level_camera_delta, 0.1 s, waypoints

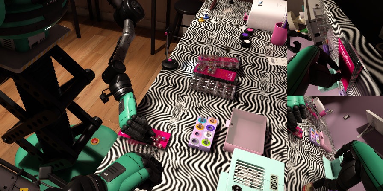R 10 499 292, 56 82 11, 54 -47 70, 40, tips 15 9 125, 15 84 126, 6 43 74, -10 40 66, -22 40 60. L 16 590 497, 79 55 -29, 34 0 94, 0, tips 15 -37 125, 16 -57 126, 6 -44 67, -10 -41 60, -22 -41 54. Camera 614, 0 66 75, 100 0 0

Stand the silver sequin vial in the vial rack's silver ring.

R500500500499500500499t500499500i500500500m500500499r500500500l500500499 L500494500500500500501t501495499i501506498m500500501r500500500l500500500
